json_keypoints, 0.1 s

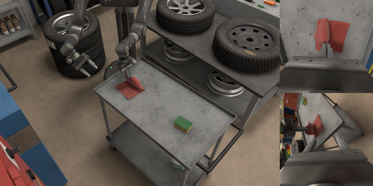R 642 -139 901, 30 73 -62, 26 -68 -68, 70. L 655 108 881, 8 16 -98, 71 -70 -5, 3. Camera 1772 280 2001, -65 -6 -76, -6 100 -3
{"right": {"points": [606.9, -226.2, 974.9, 630.7, -107.9, 931.5, 654.0, -169.5, 870.0]}, "left": {"points": [645.1, 88.7, 998.6, 663.3, 99.8, 879.9, 647.0, 115.7, 881.1]}}

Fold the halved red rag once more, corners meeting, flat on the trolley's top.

{"right": {"points": [606.6, -226.1, 974.9, 630.4, -107.8, 931.5, 653.7, -169.4, 870.0]}, "left": {"points": [658.3, 71.1, 967.8, 678.7, 84.5, 849.9, 664.1, 98.8, 850.8]}}
